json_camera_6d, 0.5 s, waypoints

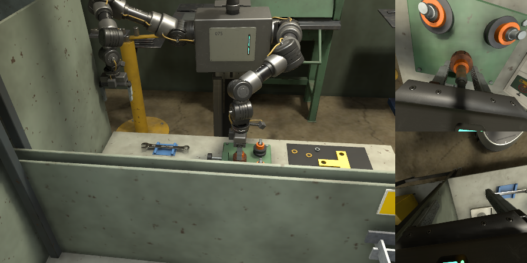R -364 -153 1588, 4 80 60, 100 1 -8, 110. L 173 88 1429, 4 80 60, -14 60 -79, 50. Camera 1019, -4 -80 -60
{"right": {"position": [-0.364, -0.153, 1.588], "rotation": [0.074, -0.601, 0.795, 0.996, 0.011, -0.085], "gripper": 0.110}, "left": {"position": [0.173, 0.088, 1.429], "rotation": [0.989, 0.053, -0.141, -0.144, 0.600, -0.787], "gripper": 0.050}}

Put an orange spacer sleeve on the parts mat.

{"right": {"position": [-0.364, -0.154, 1.588], "rotation": [0.074, -0.602, 0.795, 0.996, 0.011, -0.084], "gripper": 0.110}, "left": {"position": [0.174, 0.090, 1.431], "rotation": [0.989, 0.053, -0.141, -0.144, 0.600, -0.787], "gripper": 0.000}}
